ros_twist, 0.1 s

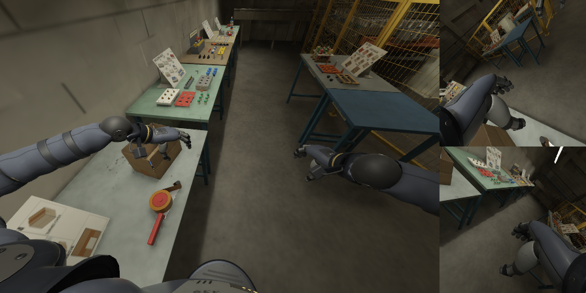R 478 -229 1137, 17 4 -98, 95 25 18, 76, tips 15 1 125, 21 92 125, 4 92 126, -13 93 122, -27 91 109. L 477 230 1135, 12 -12 -99, -70 69 -17, 75, tips 15 -2 124, 21 -92 125, 4 -92 125, -13 -92 122, -27 -92 108. Base. Head 9 47. Camera 126 12 1572, 67 11 -73, 16 -99 0

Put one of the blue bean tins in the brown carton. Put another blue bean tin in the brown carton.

right_twist: {linear: {x: 0.000, y: 0.000, z: 0.000}, angular: {x: 0.00, y: 0.00, z: 0.00}}
right_gripper: {position: 0.076}
right_thumb: {thumb_x: 0.000, thumb_y: 0.000, thumb_z: 0.000}
right_index: {index_x: 0.000, index_y: 0.000, index_z: 0.000}
right_middle: {middle_x: 0.000, middle_y: 0.000, middle_z: 0.000}
right_ring: {ring_x: 0.000, ring_y: 0.000, ring_z: 0.000}
right_little: {little_x: 0.000, little_y: 0.000, little_z: 0.000}
left_twist: {linear: {x: 0.000, y: 0.000, z: 0.000}, angular: {x: 0.00, y: 0.00, z: 0.00}}
left_gripper: {position: 0.075}
left_thumb: {thumb_x: 0.000, thumb_y: 0.000, thumb_z: 0.000}
left_index: {index_x: 0.000, index_y: 0.000, index_z: 0.000}
left_middle: {middle_x: 0.000, middle_y: 0.000, middle_z: 0.000}
left_ring: {ring_x: 0.000, ring_y: 0.000, ring_z: 0.000}
left_little: {little_x: 0.000, little_y: 0.000, little_z: 0.000}
cmd_vel: {linear: {x: -0.074, y: 0.000}, angular: {z: 0.01}}
head: {pan: 0.00, tilt: 0.00}
